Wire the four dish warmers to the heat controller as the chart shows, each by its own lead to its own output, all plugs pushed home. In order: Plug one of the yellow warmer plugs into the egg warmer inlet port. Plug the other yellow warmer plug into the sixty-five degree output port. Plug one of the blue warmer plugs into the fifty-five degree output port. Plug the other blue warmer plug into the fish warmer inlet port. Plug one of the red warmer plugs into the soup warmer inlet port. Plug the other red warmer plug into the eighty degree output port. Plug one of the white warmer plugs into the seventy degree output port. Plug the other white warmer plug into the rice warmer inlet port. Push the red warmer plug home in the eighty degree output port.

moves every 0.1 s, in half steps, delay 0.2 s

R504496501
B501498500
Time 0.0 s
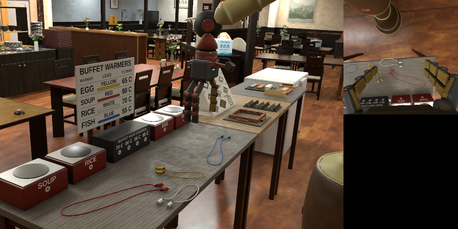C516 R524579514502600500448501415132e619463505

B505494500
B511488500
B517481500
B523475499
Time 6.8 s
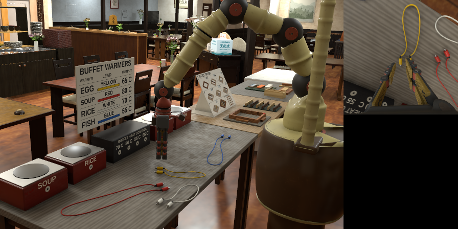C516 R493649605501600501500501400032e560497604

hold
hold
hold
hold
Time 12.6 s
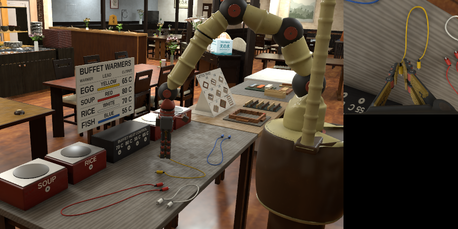C516 R498652616501600501494501400013e562497610

R521484569501512498500
R519484568501512498500
R519488568501512498500
R522490567502510501500
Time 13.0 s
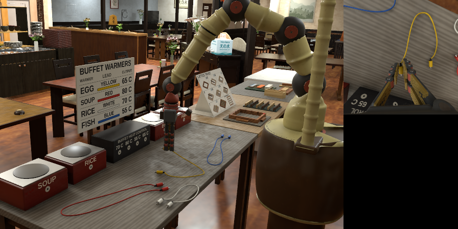C516 R502648630502600500486500401013e565495618

R525494567502510501500
R525496567502512501500
R524498566501512498500
R521500566501512498500
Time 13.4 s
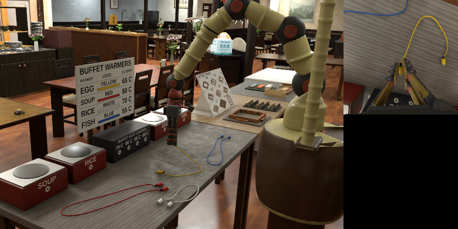C516 R506648643501600500478501402013e568494625

R518502566500512500500
R519502565500512500500
R519502568502510501500
R518500569503510500500
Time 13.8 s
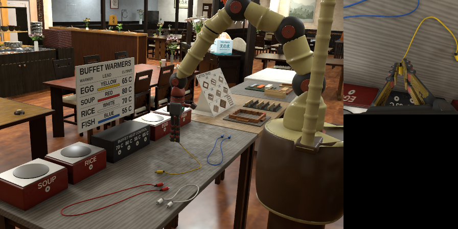C516 R510649656502600500470500405013e569495632

R517500571501510498500
R513500573500510500500
R513502573500510500500
R511502571502510501500
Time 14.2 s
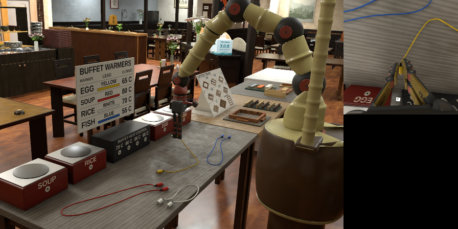C516 R512649671502600500464501407013e571497640

R507502570502510501500
R504504571502510501500
R500506570501510498500
R497508567501508498500
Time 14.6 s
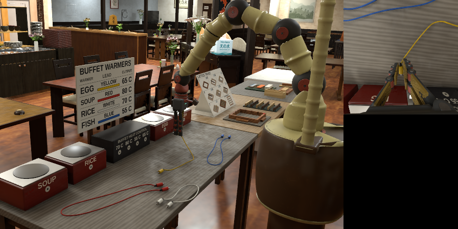C516 R514651685502600500457500410013e572501648

R495510560502506501500
R493510556502504501500
R488506547502504501500
R484504539
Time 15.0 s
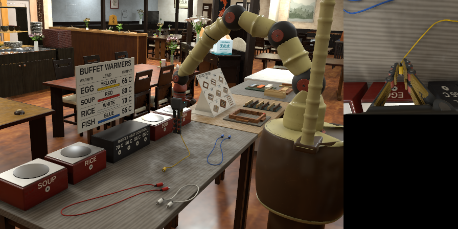C516 R512653698502600500453501412013e571506655

R484504526
R488504518
R491500511
R495498506
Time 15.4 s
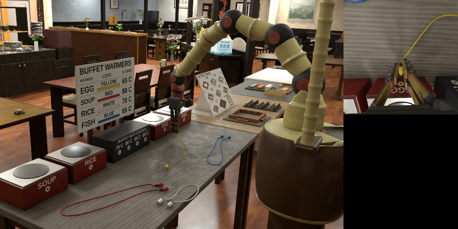C516 R509655704502600500452501412013e569511658

hold
hold
hold
hold
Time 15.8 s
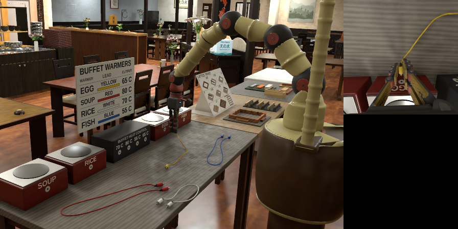C516 R508655705502600500452501412013e568512658

hold
R501498498
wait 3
R500496500
hold
R497496503500502500500
R495496503
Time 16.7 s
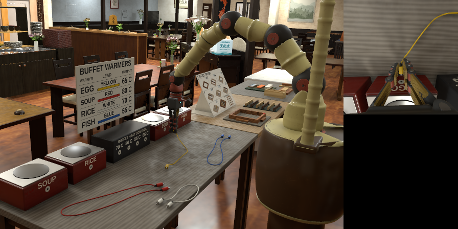C516 R508655705502600500452501412013e568512658

R493496505
R493496502
R493496502
R492496504
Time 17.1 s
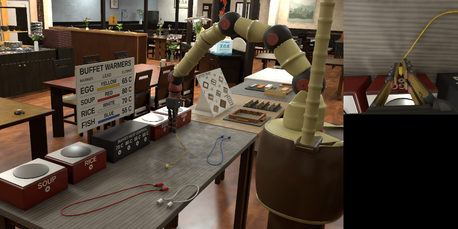C516 R506655706502600500451501413013e567513659

R491496505
R491496505
R491496505
R493496505
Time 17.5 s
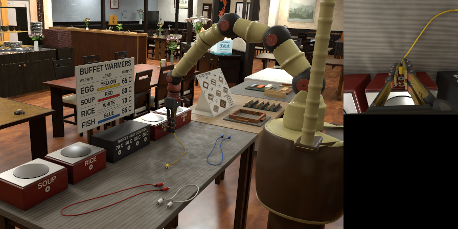C516 R504655707502600500451501413013e566514659

R493496505
R495498503
R497498503
R499498502
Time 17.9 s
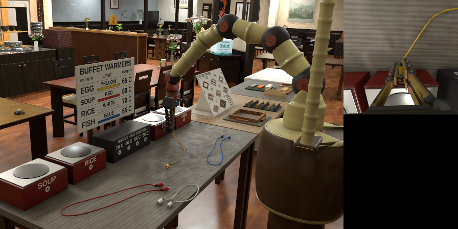C516 R502655708502600500451501413013e566515660

hold
hold
R499498502
hold
R496498502
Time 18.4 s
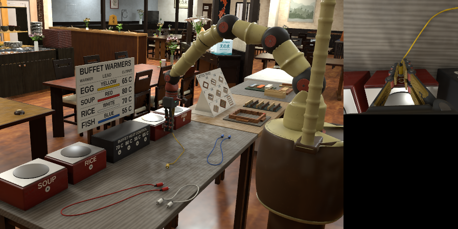C516 R502655708502600500451501413013e565516660

R492498504
hold
R491496505
R491496505
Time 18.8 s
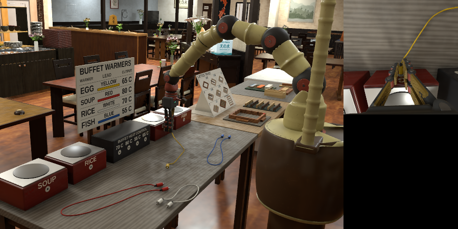C516 R502655708503600500451501413013e565517660

R489494507
R489494507
R489492507
hold
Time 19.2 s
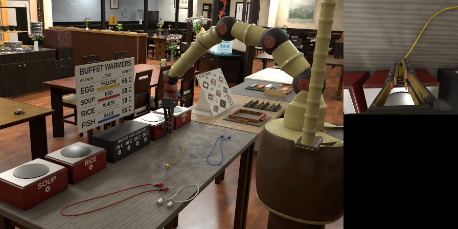C516 R501656708503600499451501413013e564518660

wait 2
R489490507
hold
R489488507
R491486508
R491484508
R490482510
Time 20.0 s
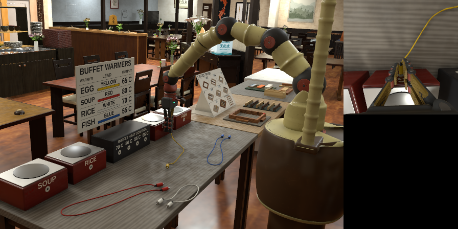C516 R501656708504600499451501413013e564518661

hold
hold
hold
hold
